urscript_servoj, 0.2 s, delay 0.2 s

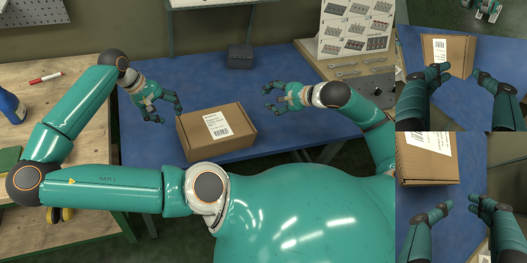R joints 85 41 -31 137 52 -99 66, 458 1 1026, 60 48 -64, 65 18 74, 26, tips 0 -22 146, 12 21 146, -12 21 147. L joints 135 124 -92 122 132 -82 -44, 359 330 1044, 12 -49 -86, -29 82 -50, 40, tips 0 29 146, 12 -27 147, -12 -27 147. Torso joints 400. Base. Camera -160 256 1608, 63 -2 -78, 0 -100 3
servoj([1.4849, 0.7185, -0.5375, 2.3980, 0.9112, -1.7245, 1.1578]) # right
rq_move(203) # right
set_thumb([0.000, -0.022, 0.146]) # right
set_index([0.012, 0.021, 0.146]) # right
set_middle([-0.012, 0.021, 0.147]) # right
servoj([2.3511, 2.1589, -1.6077, 2.1210, 2.3050, -1.4321, -0.7605]) # left
rq_move(175) # left
set_thumb([0.000, 0.029, 0.146]) # left
set_index([0.012, -0.027, 0.147]) # left
set_middle([-0.012, -0.027, 0.147]) # left
set_torso([0.400])
set_base([0.000, 0.000, 0.0000])

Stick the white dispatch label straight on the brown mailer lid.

servoj([1.4866, 0.7172, -0.5392, 2.3982, 0.9104, -1.7267, 1.1596]) # right
rq_move(202) # right
set_middle([-0.012, 0.020, 0.147]) # right
servoj([2.3489, 2.1625, -1.6026, 2.1131, 2.3050, -1.4499, -0.7682]) # left
rq_move(174) # left
set_thumb([0.000, 0.029, 0.145]) # left
set_base([0.000, 0.000, 0.0003])
